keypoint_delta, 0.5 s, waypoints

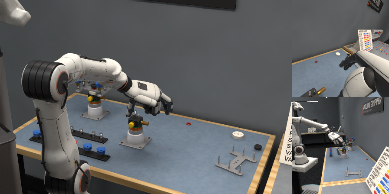R 18 728 1497, 7 92 39, 99 -10 7, 134, tips 21 -11 176, 34 144 178, 9 145 178, -14 57 93, -30 56 84. Camera 917, 1 41 91, 100 -1 0

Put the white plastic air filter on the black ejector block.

R626524557516509437460515495t500511500i500488500m500486500r500500500l500501500
